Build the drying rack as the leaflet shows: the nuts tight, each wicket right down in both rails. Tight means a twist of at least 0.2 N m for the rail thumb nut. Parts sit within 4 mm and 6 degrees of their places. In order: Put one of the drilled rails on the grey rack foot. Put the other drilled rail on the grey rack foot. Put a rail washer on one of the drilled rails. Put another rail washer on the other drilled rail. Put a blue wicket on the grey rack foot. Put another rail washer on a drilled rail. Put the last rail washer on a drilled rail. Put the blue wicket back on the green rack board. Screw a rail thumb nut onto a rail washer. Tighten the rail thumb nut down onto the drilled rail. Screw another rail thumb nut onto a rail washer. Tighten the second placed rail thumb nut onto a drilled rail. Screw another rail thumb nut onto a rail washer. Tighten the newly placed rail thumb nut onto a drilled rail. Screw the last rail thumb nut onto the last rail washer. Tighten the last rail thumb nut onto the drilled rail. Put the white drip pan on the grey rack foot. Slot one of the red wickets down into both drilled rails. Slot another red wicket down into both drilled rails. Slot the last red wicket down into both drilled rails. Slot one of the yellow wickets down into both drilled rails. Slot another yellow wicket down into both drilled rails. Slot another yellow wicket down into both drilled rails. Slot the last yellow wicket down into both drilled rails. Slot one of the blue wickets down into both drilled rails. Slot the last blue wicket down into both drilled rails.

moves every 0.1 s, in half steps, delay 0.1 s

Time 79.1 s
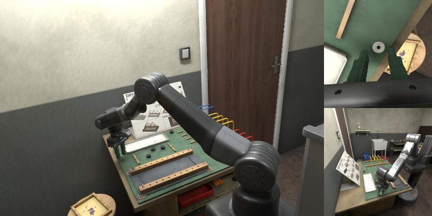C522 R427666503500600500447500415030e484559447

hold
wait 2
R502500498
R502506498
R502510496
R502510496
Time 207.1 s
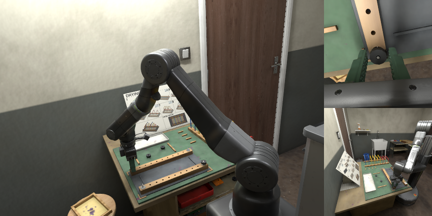C522 R447664471500600500541500409033e494537430

R502498500502390500500
R504498500502392500500
R504498498500392500500
R502498498500390500500
R502498500500390500500
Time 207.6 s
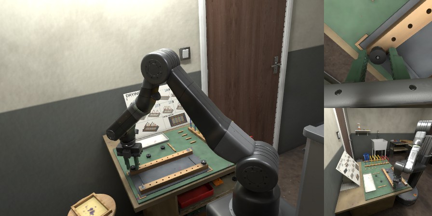C522 R447664471500600500598500479033e494537430

R502498500500390500467
R502498500500390500500
R502498498500398500500
R502498498500438500500
hold
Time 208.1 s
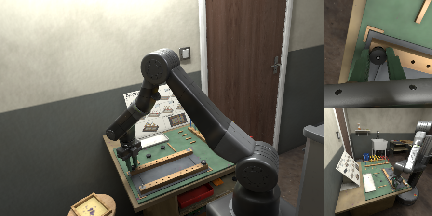C522 R447664472500600500564500577024e494537430

hold
R502498498500500502500
hold
hold
hold
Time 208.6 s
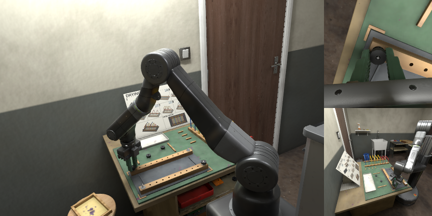C522 R447664472500600500561500579023e494537430

hold
R502498500500546500500
R502498500500594500500
R502498500500608500500
R502498498500608500500
R502498498500610500500
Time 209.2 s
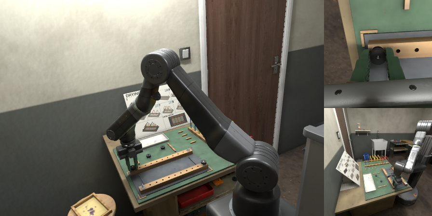C522 R447664472500600500594500535023e494537430

R502498498500610502500
R502498498500610502500
R502498498500610500500
R502498500500610500500
R500498500500610502500
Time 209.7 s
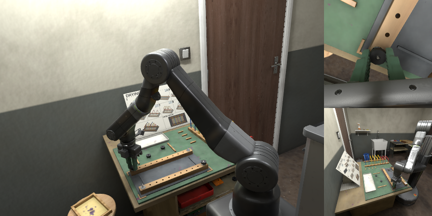C522 R447664471500600501577500436023e494537430

R500498500500608502500
R500498500500608500500
R500498498500610500500
R500498498500610502500
R500498500500610502500
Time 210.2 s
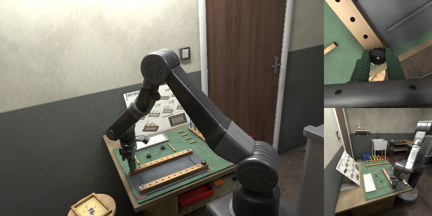C522 R447664471501600500482500402023e494537430

R500498500500610500500
R500498500502610500500
R500498500502610502500
R500498500502610502500
R502498500500608500500
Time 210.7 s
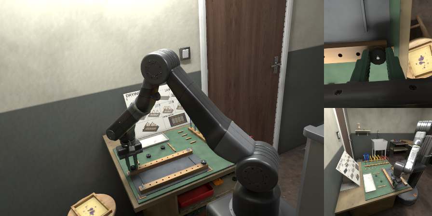C522 R447664472501600500406501467023e494537430

R502498500500608500500
R502500500500610500500
R502500500502610500500
R502500500502610500500
R502500498500610500500
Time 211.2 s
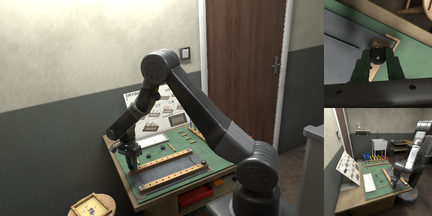C522 R447664472501600500424501565023e494537430

R502500498500610502515
R502498498500610502510
R502498500500602500500
R502498500500562500500
R502498498500522500500
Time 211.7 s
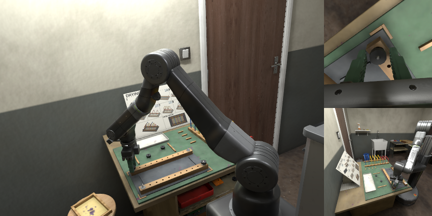C522 R447664472500600499517501598038e494537430

R502498498
hold
hold
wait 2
R502498498500454500500
R502500498500408500500
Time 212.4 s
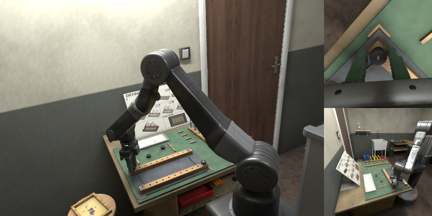C522 R447664472500600499527501596033e494537430

R502500500500394500500
R504498500500394500500
R502498500500394502500
R502498500500394502500
R502498500500392500500
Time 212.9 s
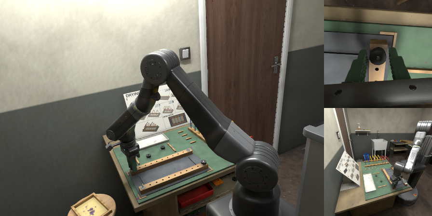C522 R447664472501600500445501583033e494537430

R502498498500392500500
R502498498500394500500
R502498498500394500500
R502498498500394500500
R502498500500394500500
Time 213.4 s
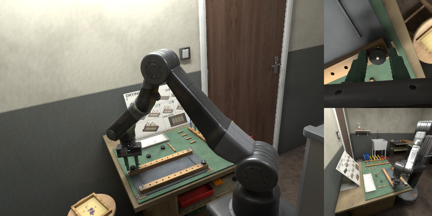C522 R447664472500600500400500496033e494537430

R504498500500394500500
R504498498500392500500
R502498498500392500500
R500498500500394500500
R502498500500394500500
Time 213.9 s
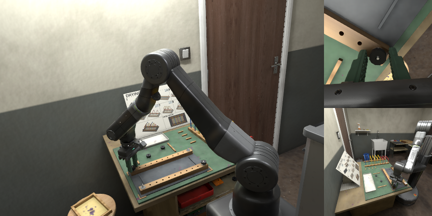C522 R447664471500600500461500408033e494537430

R502498498500394500500
R502498498500394500500
R502498500500394500467
R502498500500392500500
R502498498500400500500
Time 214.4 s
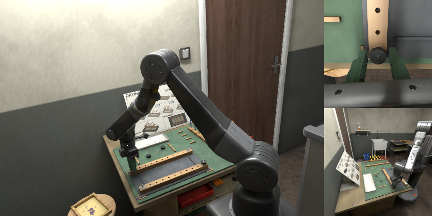C522 R447664471500600500558500419033e494537430

R502498498500440502500
R504498498500480502500
R502498500
hold
hold
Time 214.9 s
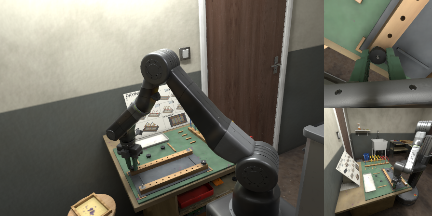C522 R447664471500600500589500455025e494537430

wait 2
R502498500502538500500
R502498500502576500500
R502498500500590500500
R502498500500590500500
R502498500500590500500
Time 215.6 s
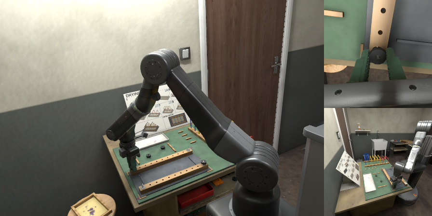C522 R447664471500600500553500415025e494537430

R504498500500590500500
R504498498500590500500
R504498498500590500500
R504498498500590500500
R504498498500590500500
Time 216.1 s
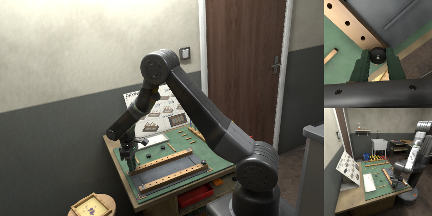C522 R447664471500600500469500405025e494537430

R504498498502590500500
R502498498502590500500
R502498498500590500500
R502498498500590500500
R502498498500590500500
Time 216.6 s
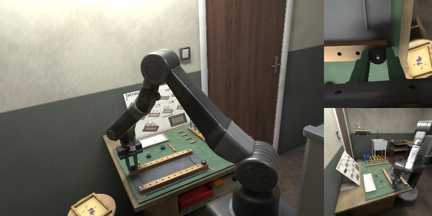C522 R447664472500600500408500462025e494537430

R502498498500592500500
R502498498500592500500
R502498498500590500500
R502498498500590500500
R502498498500586500500
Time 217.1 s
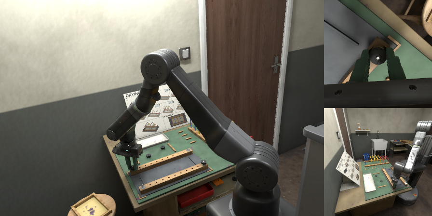C522 R447664472501600500411501546025e494537430

R502498498500566500500
R502498498500544502500
R502498498500532502500
R502498500500532500500
R502498498500492500500
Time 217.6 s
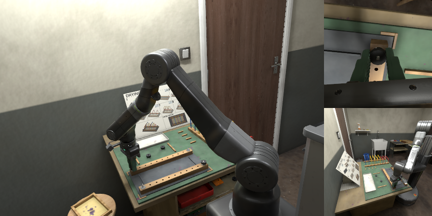C522 R447664472500600500441500581023e494537430

hold
hold
hold
hold
R502498498500512500500
R502498498500526500500
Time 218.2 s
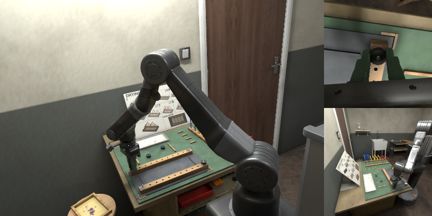C522 R447664472500600500440500580023e494537430

R502498498500534500500
R502498498500536500500
R502498498500528500500
R502498498500518500500
R502498498500514500500
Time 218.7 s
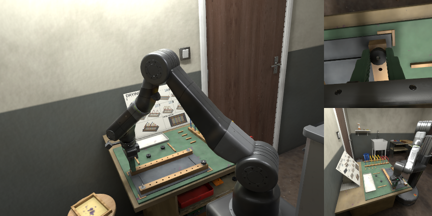C522 R447664472500600500460500592023e494537430

R502498498500514500500
R502498498500516500500
R502498498500516500500
R502498498500514500500
R502498498500498500500
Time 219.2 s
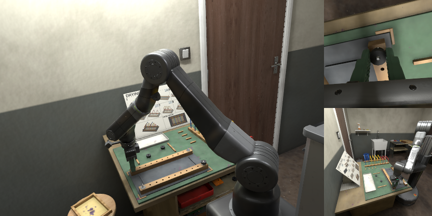C522 R447664472500600500472500596023e494537430

hold
hold
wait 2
R502498498500498500514
R502498498500498500512
hold
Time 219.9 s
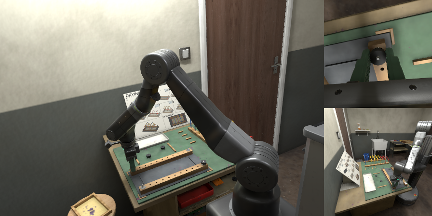C522 R447664472501600500470500595023e494537430

hold
hold
hold
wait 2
R504474500500496500500
R506446504500486502500
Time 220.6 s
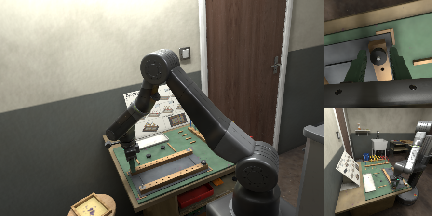C522 R447664472501600500470500595035e494537430

R511428521500462502500
R517424537500440500500
R524440554500428500500
R532462564500424500500
R533482572500422500500
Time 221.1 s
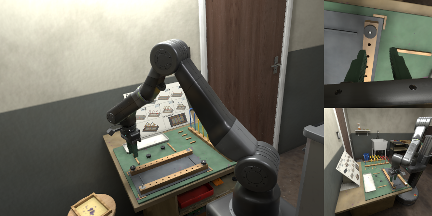C522 R450648480500600500433500575035e503530430

R535494575500422500505
R535508573500422500500
R532518566502422500500
R528534556502424500500
R523550544500432500497
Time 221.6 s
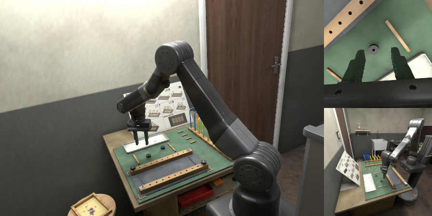C522 R459648499500600500400500509040e506533441

R514554525500452500500
R507546509502472500500
R504524502502486500500
R502506500
hold
